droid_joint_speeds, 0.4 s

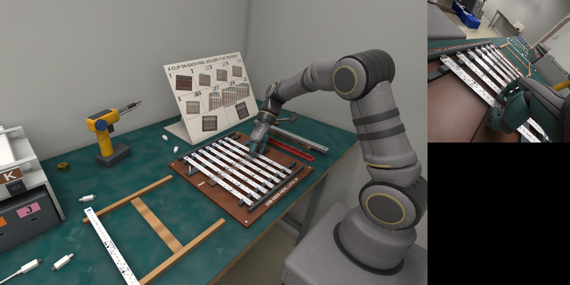R joints 5 27 -18 97 41 82 -126, 431 -34 6, -8 1 -100, 0 100 1, 9, tips 15 23 90, 15 53 92, 5 37 53. Torso joints 378. Base. Camera 61 520 450, 62 -59 -52, -68 -74 2

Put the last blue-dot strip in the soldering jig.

[-0.01, -0.07, 0.00, -0.04, -0.03, 0.07, 0.08, 0.87, 0.000, 0.000, 0.000, -0.001, 0.003, 0.000, 0.000, 0.000, 0.003, 0.000, 0.000, 0.000, 0.000]
